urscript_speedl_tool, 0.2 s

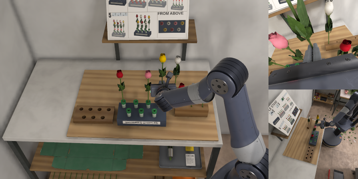R 85 965 966, 1 44 90, 100 0 -1, 4. Base. Camera 2014, -3 72 69, 100 5 0

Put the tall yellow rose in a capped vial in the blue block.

speedl(in_tool([-0.020, -0.021, 0.070, -0.05, -0.01, 0.03]), a=5)
rq_move(255)
set_base([0.000, 0.000, 0.00])
